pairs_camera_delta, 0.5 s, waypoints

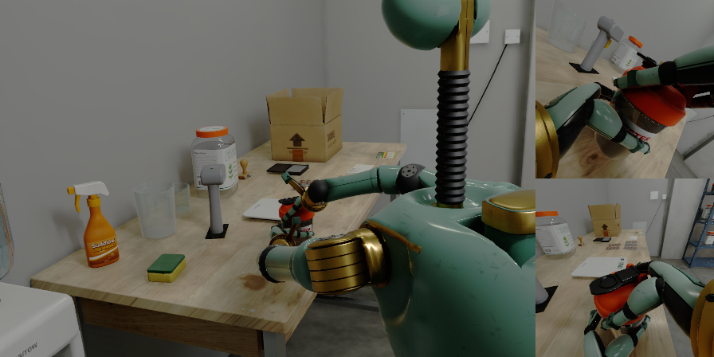R 71 86 1348, -54 54 64, 59 -30 75, 81, tips 12 -5 104, 19 97 99, 4 96 103. L 76 136 1372, 67 -8 74, 74 14 -66, 75, tips 13 8 104, 17 -82 106, 4 -77 105. Camera 575, -7 -96 -28

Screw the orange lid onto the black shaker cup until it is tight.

R: position x=-2 y=-1 z=-1 rotation rx=-0.7 ry=-6.8 rz=-1.9 grip=-7 thumb thumb_x=+1 thumb_y=+27 thumb_z=+2 index index_x=-2 index_y=-15 index_z=+4 middle middle_x=+0 middle_y=-18 middle_z=+3 | L: position x=+0 y=+1 z=+2 rotation rx=-0.1 ry=-0.2 rz=+0.0 grip=+6 thumb thumb_x=+0 thumb_y=+4 thumb_z=-1 index index_x=+0 index_y=-5 index_z=-1 middle middle_x=+0 middle_y=-5 middle_z=+0
